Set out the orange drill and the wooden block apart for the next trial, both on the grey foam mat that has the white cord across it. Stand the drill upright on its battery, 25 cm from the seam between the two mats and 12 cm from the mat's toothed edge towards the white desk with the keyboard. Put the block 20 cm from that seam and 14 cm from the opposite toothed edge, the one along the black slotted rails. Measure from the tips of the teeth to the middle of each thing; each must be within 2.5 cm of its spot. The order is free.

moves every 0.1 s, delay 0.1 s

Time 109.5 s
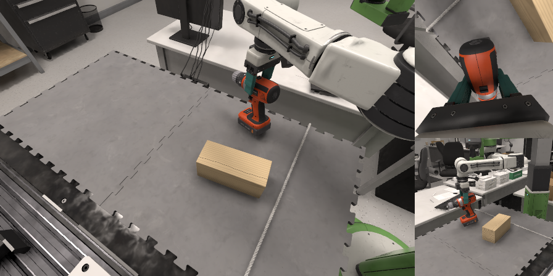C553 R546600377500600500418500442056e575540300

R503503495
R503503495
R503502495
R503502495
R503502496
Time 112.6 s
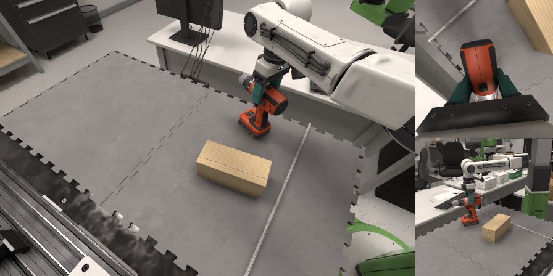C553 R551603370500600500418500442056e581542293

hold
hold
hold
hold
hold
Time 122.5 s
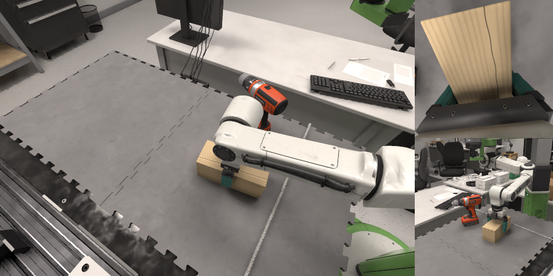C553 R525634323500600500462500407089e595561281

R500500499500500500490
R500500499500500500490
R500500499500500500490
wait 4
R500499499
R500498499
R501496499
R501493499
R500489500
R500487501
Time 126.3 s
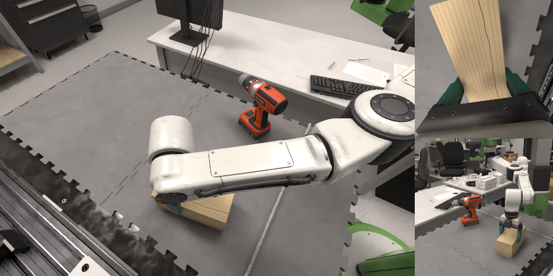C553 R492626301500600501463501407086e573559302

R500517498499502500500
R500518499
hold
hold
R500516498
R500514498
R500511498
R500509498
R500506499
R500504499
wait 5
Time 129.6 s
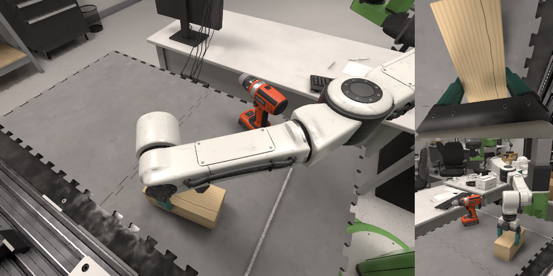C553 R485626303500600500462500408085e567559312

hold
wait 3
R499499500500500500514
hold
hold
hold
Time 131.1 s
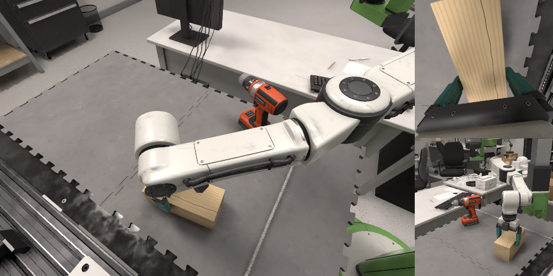C553 R485626303500600500462500408094e567559312

R500491500
R500488500
R501485499
R501481499
R500478500
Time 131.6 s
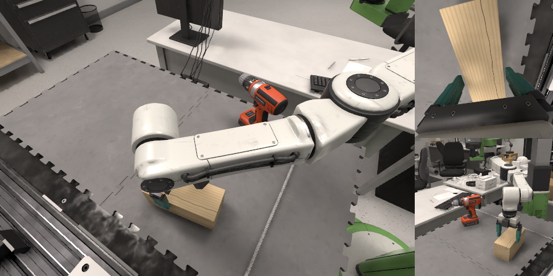C553 R486619303500600500462500408094e568555310

R500476501
R502473500
R504471500
R506470501
R507470502e509480490
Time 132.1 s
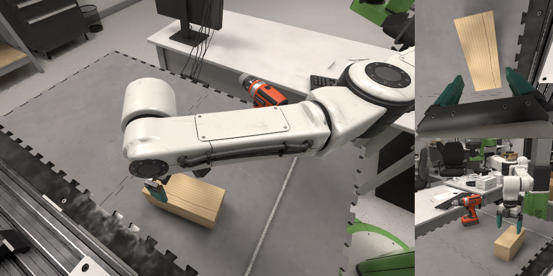C553 R486606303500600500462500408094e569548307

R507471504
R508472504
R509473506500500500500
R509475505
R507478504
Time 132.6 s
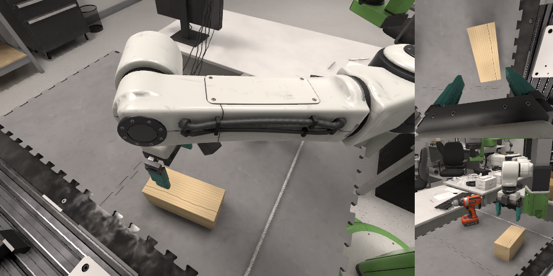C553 R490592305500600500462500408094e572540303

R506482503
R505485502
R504487501
R503490502
R502494502
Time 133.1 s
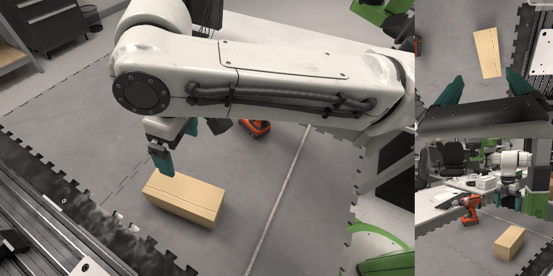C553 R493583307500600500462500407094e575536301

R501496501
hold
hold
hold
hold
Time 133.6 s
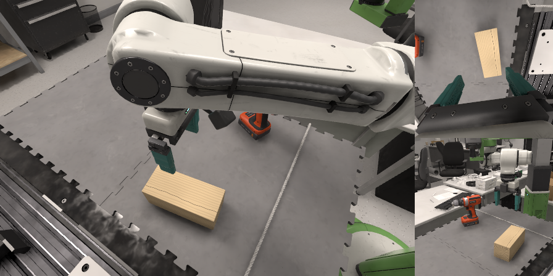C553 R494581307500600500462500408094e575535301

hold
hold
hold
hold
hold
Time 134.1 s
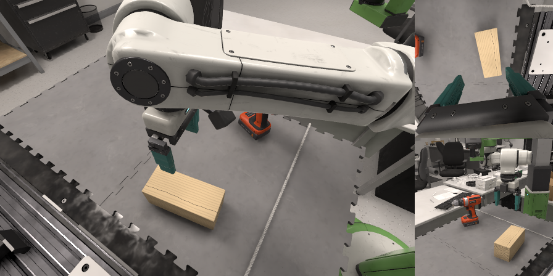C553 R494581307500600500462500408094e575535301

hold
hold
hold
hold
hold
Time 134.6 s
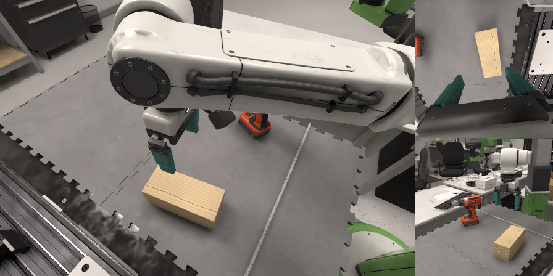C553 R494581307500600500462500408094e575535301

done
